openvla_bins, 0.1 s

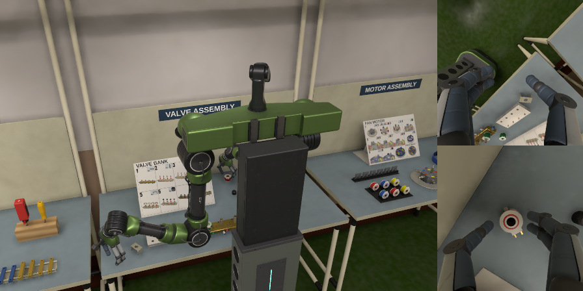R 56 180 2274, 11 77 63, 87 23 -43, 56, tips 0 -37 146, 12 36 147, -12 36 147. L -441 467 1505, 0 88 48, -79 -29 54, 54, tips 0 36 145, 12 -36 146, -12 -35 147. Base. Camera 2111, 0 -88 -48

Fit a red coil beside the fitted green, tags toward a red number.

128 132 130 128 128 128 115 128 128 128 128 128 128 128 128 128 128 128 128 128 128 128 110 128 128 128 128 128 128 128 128 128 128 128 128
